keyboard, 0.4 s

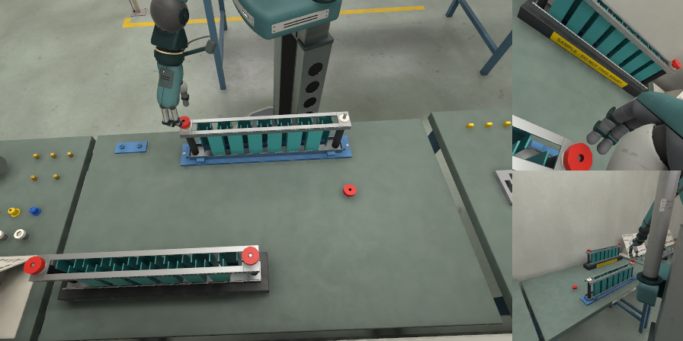R -219 579 519, -2 98 19, -32 17 -93, 43, tips 15 18 125, 24 76 126, 6 75 126. Base. Camera 773, -4 86 50, 100 4 0

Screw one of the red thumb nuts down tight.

> r5 w9 i17 q11 l5 x1
